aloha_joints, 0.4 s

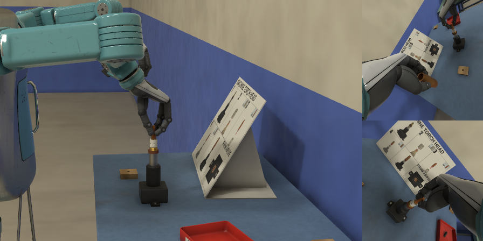R joints 105 18 -104 116 55 -77 94, 451 -2 187, 0 0 -100, 98 19 0, 0, tips 8 39 123, 24 52 124, 6 54 125. L joints 131 86 -113 119 100 -62 -4, 425 335 279, 1 1 -100, -79 61 0, 18, tips 16 -30 124, 25 -64 125, 7 -63 124. Torso joints 327. Base. Camera 303 -1497 545, 14 97 -22, 99 -14 2
[2.288, 1.492, -1.966, 2.081, 1.753, -1.085, -0.076, 0.19, 0.016, -0.030, 0.124, 0.025, -0.064, 0.125, 0.007, -0.063, 0.124, 1.839, 0.318, -1.811, 2.021, 0.960, -1.336, 1.648, 0.00, 0.008, 0.039, 0.123, 0.024, 0.052, 0.124, 0.006, 0.054, 0.125, 0.327, 0.000, 0.000, 0.000]

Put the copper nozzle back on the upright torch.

[2.288, 1.493, -1.966, 2.077, 1.755, -1.085, -0.080, 0.03, 0.018, -0.057, 0.113, 0.022, -0.049, 0.120, 0.006, -0.051, 0.119, 1.788, 0.029, -1.753, 1.716, 1.193, -1.840, 2.333, 0.00, 0.018, 0.052, 0.119, 0.022, 0.047, 0.123, 0.006, 0.045, 0.121, 0.327, 0.000, 0.000, 0.000]
